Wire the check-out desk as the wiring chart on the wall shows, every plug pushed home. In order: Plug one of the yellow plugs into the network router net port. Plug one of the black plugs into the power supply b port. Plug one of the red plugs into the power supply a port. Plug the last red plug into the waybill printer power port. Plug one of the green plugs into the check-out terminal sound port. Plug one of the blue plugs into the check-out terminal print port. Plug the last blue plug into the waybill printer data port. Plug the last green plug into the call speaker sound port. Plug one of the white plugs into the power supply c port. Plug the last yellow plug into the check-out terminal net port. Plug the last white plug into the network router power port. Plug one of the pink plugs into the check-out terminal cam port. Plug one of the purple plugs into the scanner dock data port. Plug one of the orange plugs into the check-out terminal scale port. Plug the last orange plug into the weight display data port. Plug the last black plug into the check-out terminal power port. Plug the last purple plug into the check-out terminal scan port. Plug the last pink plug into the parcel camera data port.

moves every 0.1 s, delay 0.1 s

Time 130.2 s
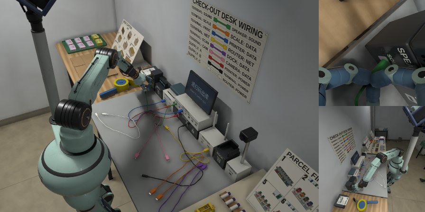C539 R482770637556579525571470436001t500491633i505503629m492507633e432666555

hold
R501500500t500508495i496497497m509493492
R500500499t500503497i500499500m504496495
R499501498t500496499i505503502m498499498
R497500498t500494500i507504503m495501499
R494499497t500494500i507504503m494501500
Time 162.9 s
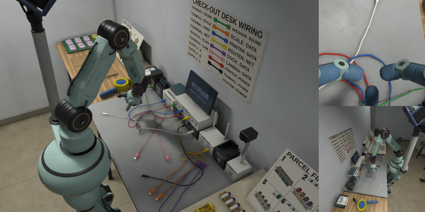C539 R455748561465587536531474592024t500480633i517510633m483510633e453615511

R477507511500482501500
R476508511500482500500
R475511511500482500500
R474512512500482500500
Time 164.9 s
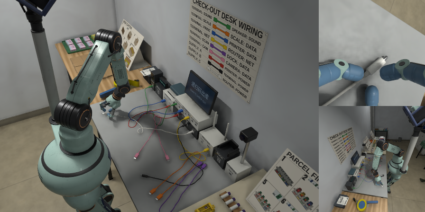C539 R417774572451587506468475591024t500480633i517510633m483510633e441636540

hold
R500502500
hold
Rm499500500
Rt500505501i495498500m504497500
R500502500t500505500
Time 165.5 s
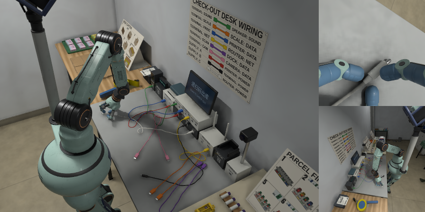C539 R417776572451587507468475591023t500480632i517510633m483510633e441638541

Ri495497500m504497500
R500502500t500504500i495497500m504497500
R500503500m504498500
Rt500504500m505498500
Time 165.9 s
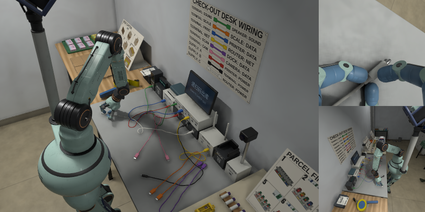C539 R416776572451587507468475591013t500486632i514508633m488507633e441638541

Rt500504500i495497500m505498500
Rt500499500m505497500
Rm500500499
Rt500502499i497498498m503498498
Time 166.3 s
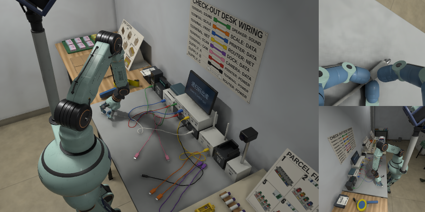C539 R417776572451587507468475591009t500488633i514508634m492505634e441638541

Rt500505497i493496495m506496495
Rt500508496i490494493m509494493
Rt500508495i490494494m510493492
hold
hold
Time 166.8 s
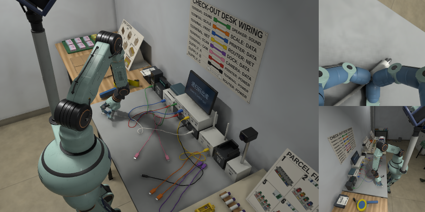C539 R417776572451587507468475591002t500490632i507504628m493506633e441639541

R499498500i497499499
R499494500
R500491500t500506497i498499500m508494494
R500489500t500505498i499500501m506494495
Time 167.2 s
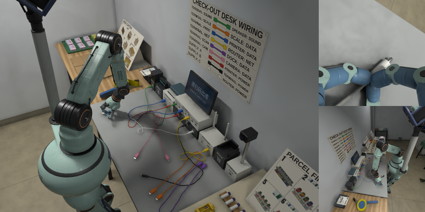C539 R416775572451587507468475591002t500490632i507503628m493506633e441638541

R500487501t500505497
R500486500i498499500m507494494
R500488500
R500490500
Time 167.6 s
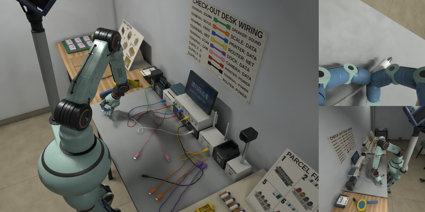C539 R417770572451587507468475591002t500491633i507503629m493506633e440633538

hold
hold
R500500500
hold
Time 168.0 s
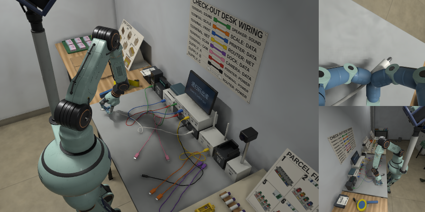C539 R417767572451587507468475591002t500491633i507503629m493506633e439631537

R500498500
R502489500500502501500
R506480498500505501500
R520479493500509500500
R533481489500512500500
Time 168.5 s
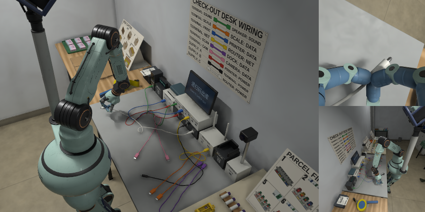C539 R418763572451587508471475592002t500491633i507503629m493506633e439628534

R542485487500516500500
R544490485500518501500
R543492484500518501500
R540494484499518500500
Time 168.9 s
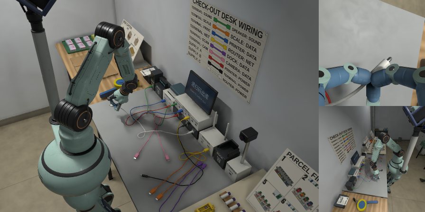C539 R435756566453586520493474596002t500491633i507503629m493506633e448621523

R536496484499518500500t500506496m508493494
R534497483500519500500
R534498483500519500500
R532498483500518500500
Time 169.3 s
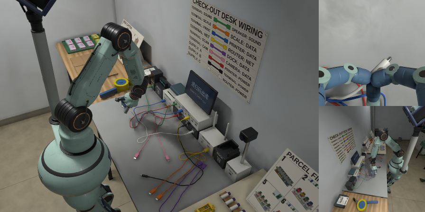C539 R452754559460586532521474594001t500491633i507503629m493506634e456619514

R531499484500518500500
R529499484500519500500
R529499483500519500500
R528500483500518500500
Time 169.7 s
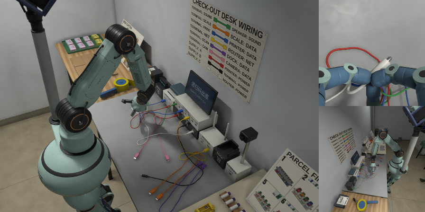C539 R466753552470585543547474584001t500491633i507503629m493506634e461617506

R528500482499518500500
R527500483499518499500
R526500482500519499500
R525500480500519500500
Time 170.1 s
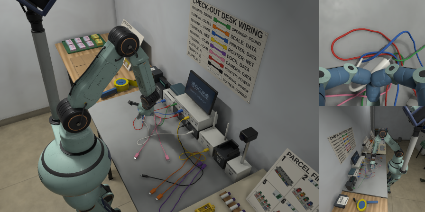C539 R479753544483586549568475568001t500491633i507503629m493506634e465617499

R522500479500518500500
R521501477500518500500
R520502475500519499500
R519503474500519499500
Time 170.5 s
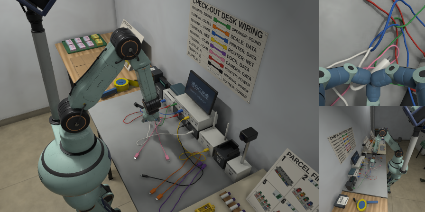C539 R490753535497585552585475546001t500491633i507503629m493506634e467616492

R519503474500519500500
R519502473500519500500
R519502473500519499500t500507495i496499498m509493492
R519502473500518499500i495498497m510492491
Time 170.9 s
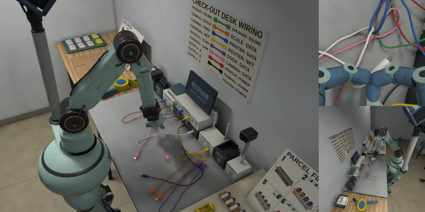C539 R498754523513585551595474520001t500491633i507503629m493506634e470616486

R520502472500518500500t500508495
R521502471500519500500
R522503470499519500500
R523503470499519499500
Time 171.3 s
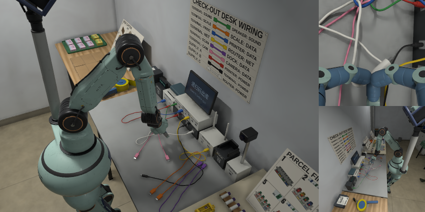C539 R508755511526585546596474492001t500491633i506503629m493506634e472617480

R526503471500519499500
R530505473500518499500
R537510480499519500500
R542513489499518500500
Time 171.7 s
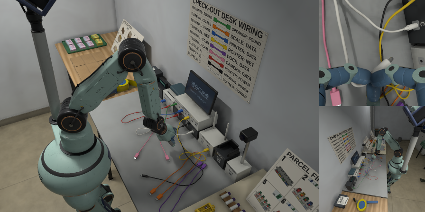C539 R520757497539585537590474465001t500491633i506503629m493506634e476619474

R541518497500516499500
R537521504500514499500
R530521509499510499500
R523518511499506499500
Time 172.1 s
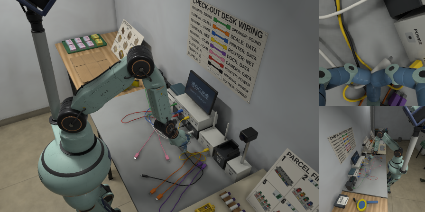C539 R537765495546585526579474444001t500491633i507503629m493506634e483628477

R518513511
R514506508
R508502504t500507495i496498498m509492492
Rt500506496i497499499m508493493
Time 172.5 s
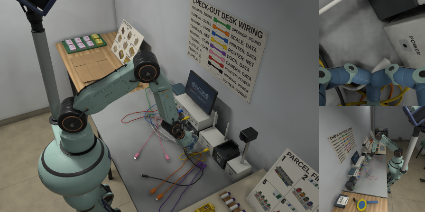C539 R546770499548585523576473440001t500491633i507503629m493506634e487635481

hold
hold
R501500501500501500500
R503499502
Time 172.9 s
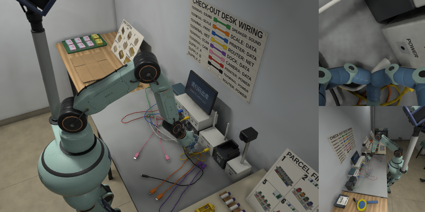C539 R546771499548585523576473440001t500491633i507503630m493506634e487635481

R505499503499502501500
R505499503
R505499503499502501500
R505499502
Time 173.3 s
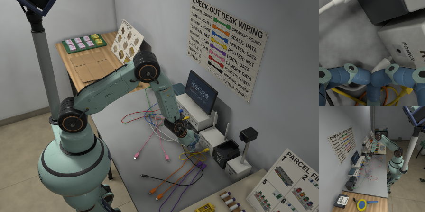C539 R548770500548585521575473439001t500491633i507503630m493506634e487635482

R505498503500501501500
R504499503500501501500
R505500502
R505500502
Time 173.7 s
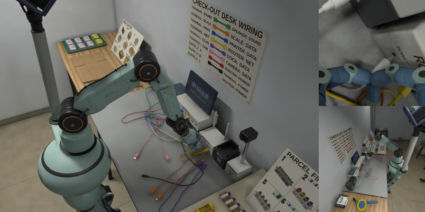C539 R550770501547586520574474437001t500491633i507503630m493506634e487635483

R504500502500500499500
R504500502501500498500
R505500502502500497500m509493493
R506500503502500495500t500507495i496498498m510492492
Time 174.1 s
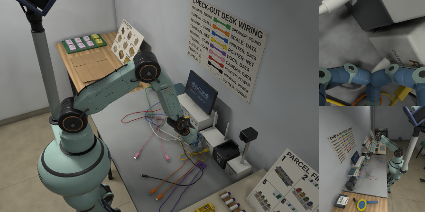C539 R552770502548585520573474437001t500491633i506503630m493506634e487636483

R506500503502500495500t500508495i495498497m511492491
R507500504502500495500
R509500504502500496500i495498497
R509500504
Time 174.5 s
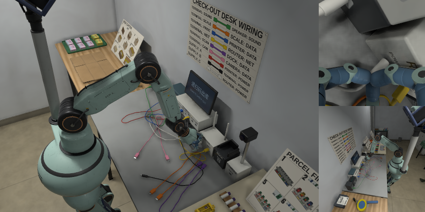C539 R553770503553582522571471436001t500491633i506503630m493506634e488637483

R509500504501500498500
hold
R501501500500500500500
R501500500500500500500
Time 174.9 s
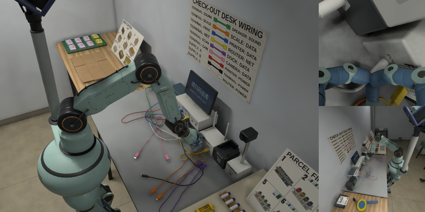C539 R553770503555580523571470436001t500490633i506503630m492505634e489638483

hold
hold
hold
hold
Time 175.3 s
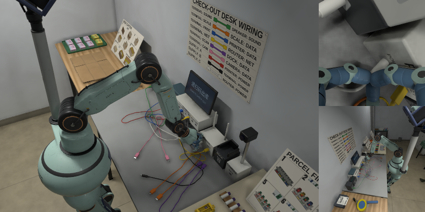C539 R553770503554581523571470436001t500491633i506503630m493506634e489638483

R501500500
R499500499t500505496i498499498m508494493
R498500499t500499498i503502501m501498496
R496500498t500495499i506504502m495501498
R494499497t500494500i506504503m494501499
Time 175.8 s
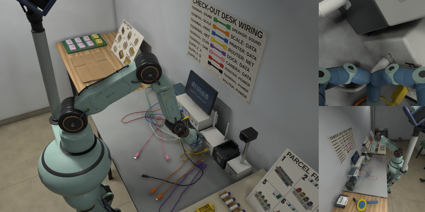C539 R553770503555580523571470436002t500490632i507504630m493506633e488638483

R493496496m494502500
R491487495500502500500
R487479495500505500500m499500500
R485475496500510500500
